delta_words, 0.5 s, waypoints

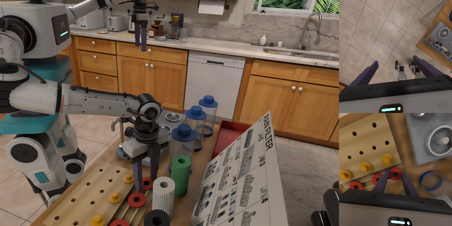R -45 510 495, 0 100 0, 74 0 68, 48. L -145 241 1205, 0 100 0, 35 0 -94, 128. Base. Camera 536, 3 47 88, 100 -5 0

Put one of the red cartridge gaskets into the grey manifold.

R right 2 up 27 away 12 close 10 B500500500
